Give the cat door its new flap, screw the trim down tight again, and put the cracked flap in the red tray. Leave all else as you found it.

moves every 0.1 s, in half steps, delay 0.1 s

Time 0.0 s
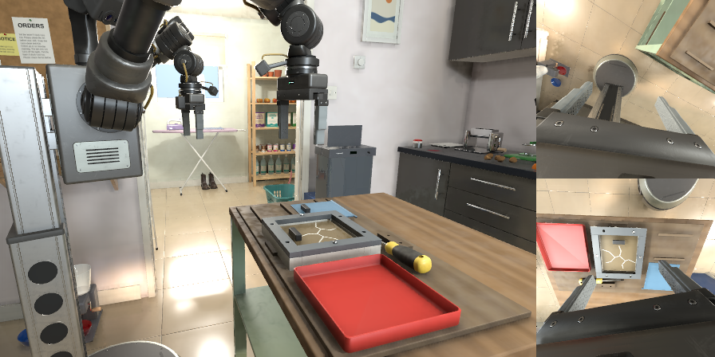C514 R522520413500600500446500584110e475439371 L446526495500600500553500415110e422440551

hold
B500500498
B500500492
B500500484
B500500475
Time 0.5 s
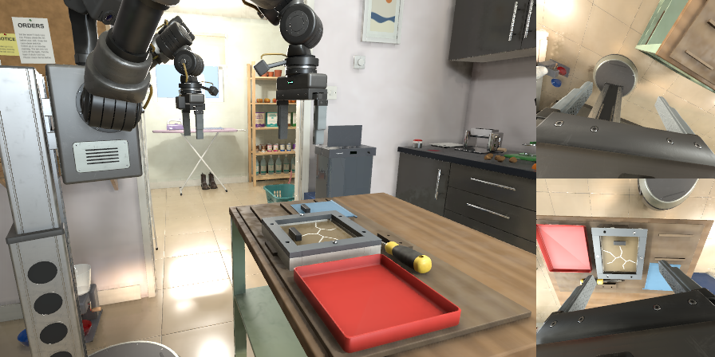C514 R521520411500600500448500585110e474439371 L446526494500600500552500415110e422440551

R499500497 B500500468
B500500460
R499500497 B499500453
B499500446
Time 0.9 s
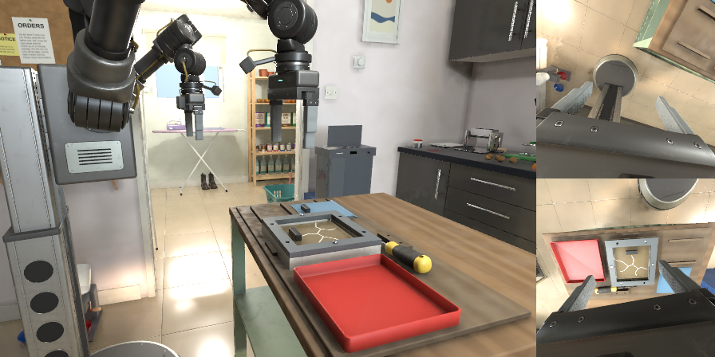C514 R515520396500600500456500590110e466439362 L449526487500600500544500410110e430440546

B499500440
R496498498 B500500434
L499500497 B500500429
R498500499 B500500424
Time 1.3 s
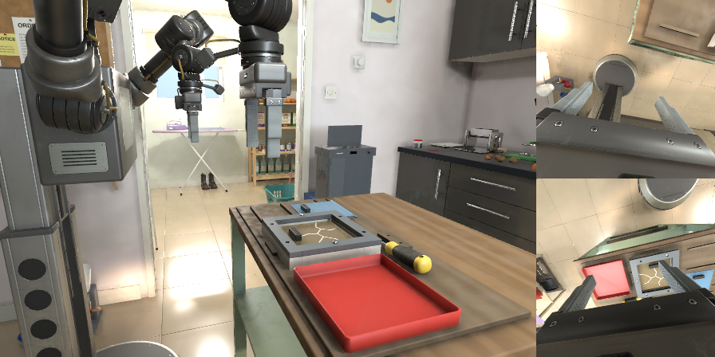C514 R500520372500600500473500596110e446439347 L451526473500600500527500404110e442440535

B499500420
B499500418
B499500416
B499500414
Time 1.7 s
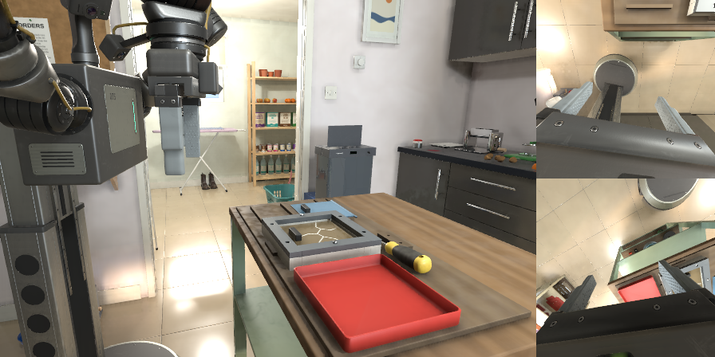C514 R474520344500600500496500600110e417439333 L450526454500600500504500400110e456440517

B499500413
B500500413
B500500414
B499500414
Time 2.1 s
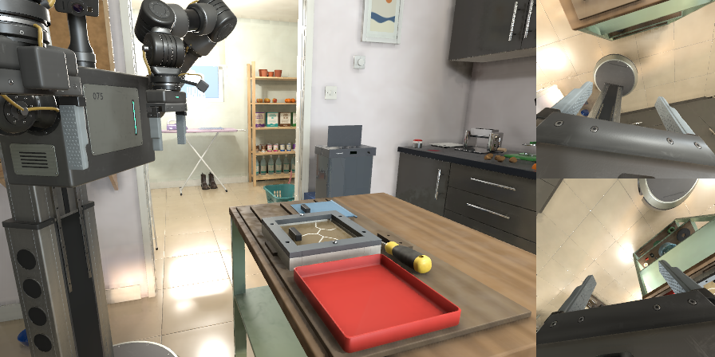C514 R441520323500600500521500598110e383439326 L445526435500600500479500402110e466440495

B499500417
B499500421
B499500424
B499500428
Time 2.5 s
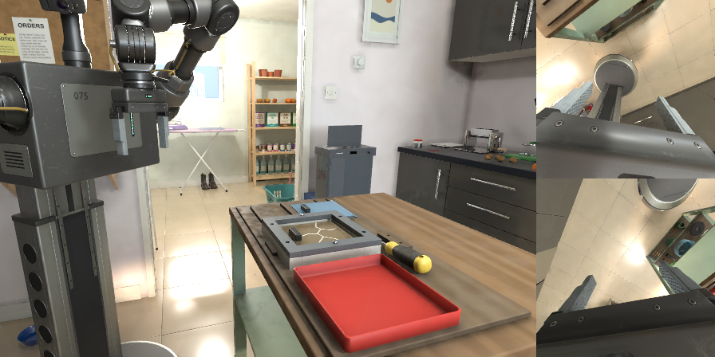C514 R405520310500600500543500590110e349439328 L435526418500600500456500410110e470440471

B500500433
B500500440
B500500445
B500500452
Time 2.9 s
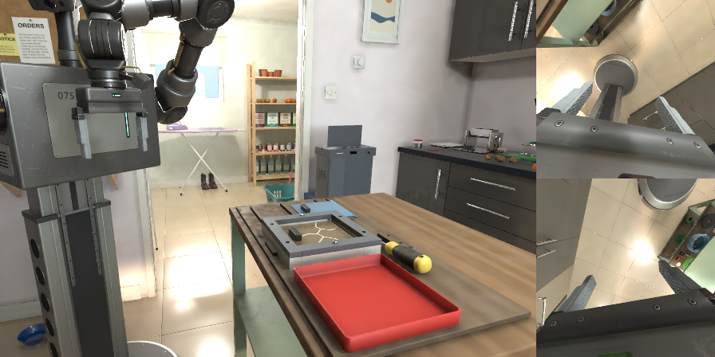C514 R375520307500600500560500580110e322439335 L425526407500600500440500420110e469440452

R502498501 B500500460
B499500467
R504500502 B499500475
B500500483
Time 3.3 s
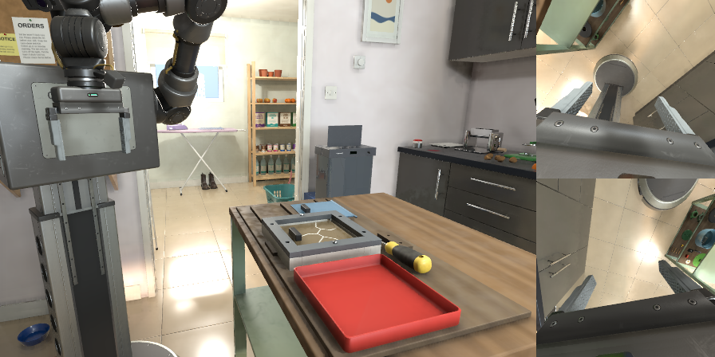C514 R357520307500600500568500573110e307439342 L418526402500600500432500427110e467440440

R504500500 L504500502 B500500491
B504500497
L504500502 B515500499
B530500498
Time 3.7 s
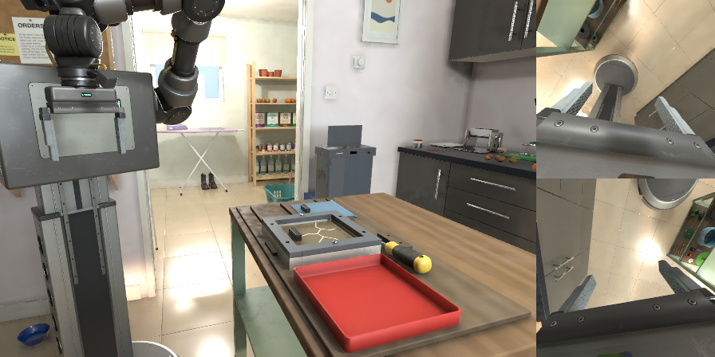C514 R354520307500600500570500572110e303439343 L417526400500600500430500429110e467440437

B543500497
B553500497
B560500496
B563500495
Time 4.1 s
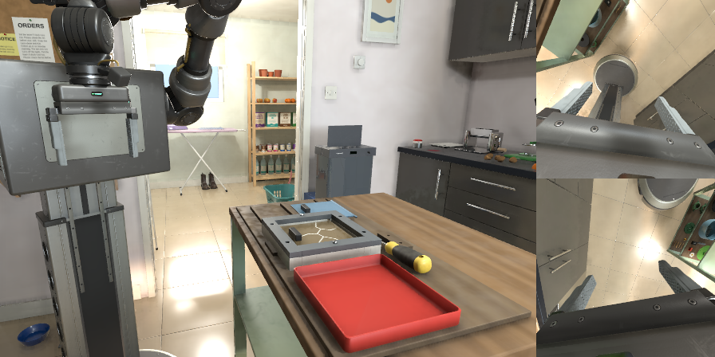C514 R367520294500600500571500571110e314439333 L430526387500600500429500429110e478440425

B560500494
R498498504 B553500495
B543500496
B531500497
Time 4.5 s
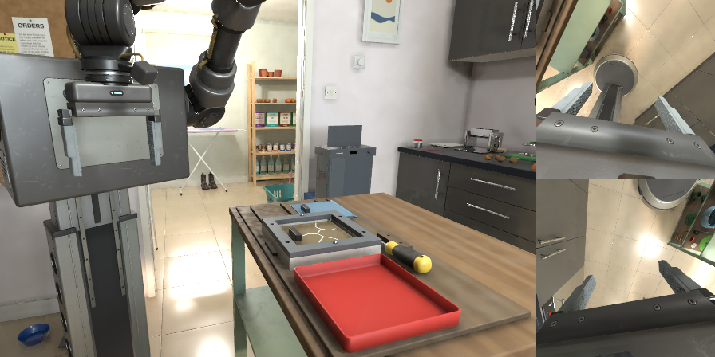C514 R382520277500600500571500570110e330439316 L447527368500600500428500430110e495440406

B516500498
B505500504
B500500514
B500500528
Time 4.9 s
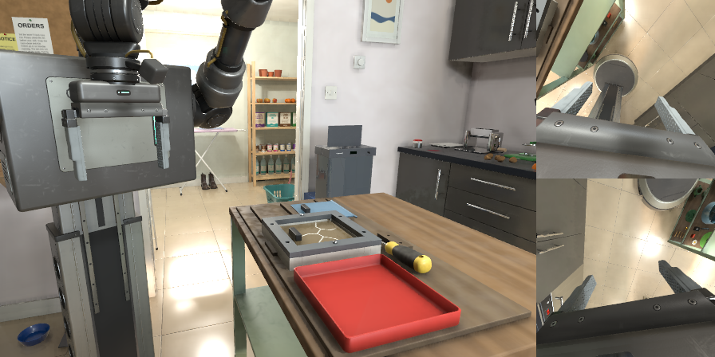C514 R386520273500600500571500570110e335439310 L451526364500600500429500430110e501440399

R504500500 B500500541
R511502496 B501500553
B502500562
B502500570
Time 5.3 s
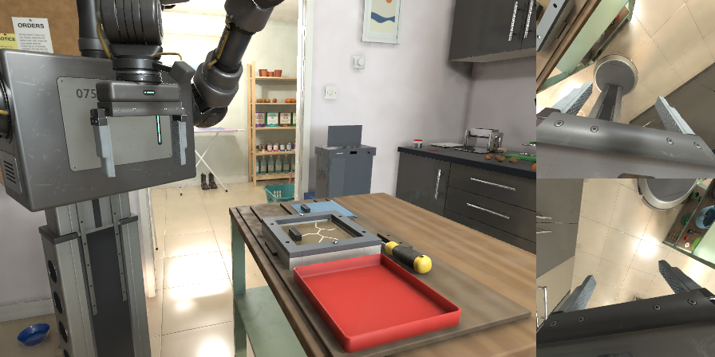C514 R406520271500600500562500578110e348439303 L459526370500600500438500422110e503440410

L500498504 B502500575
R501498503 B502500579
B502500580
B502500580
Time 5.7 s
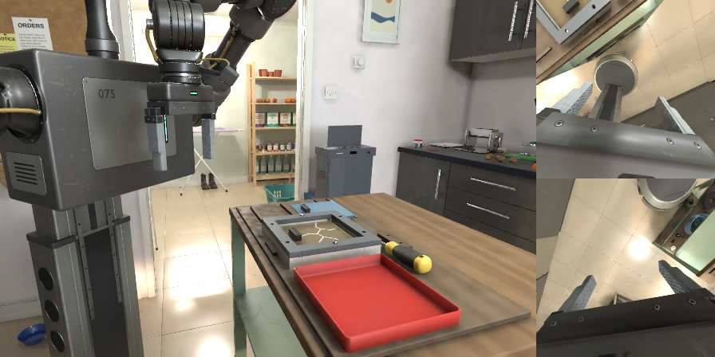C514 R441520275500600500543500590110e378439293 L471526383500600500456500410110e506440430

B502500576
B502500570
B502500562
R496498500 B502500552
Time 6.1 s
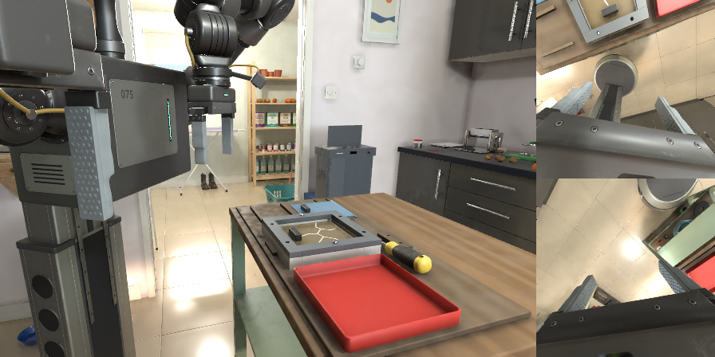C514 R475520286500600500523500597110e409439290 L481526398500600500477500403110e504440452

B501500542
B501500530
R496500498 B500500516
R495500498 L497500497
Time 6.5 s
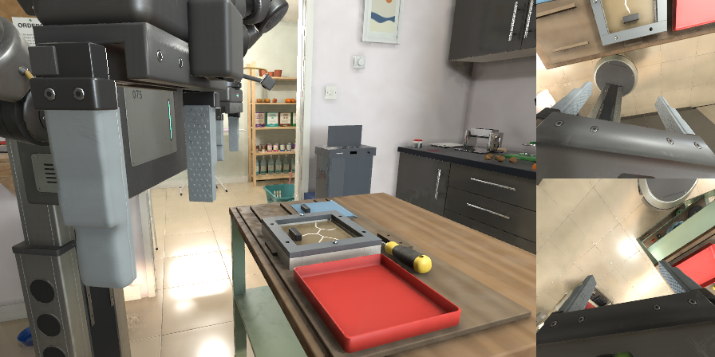C514 R490520294500600500512500599110e427439291 L484526406500600500487500401110e501440464

L497500497
hold
hold
hold
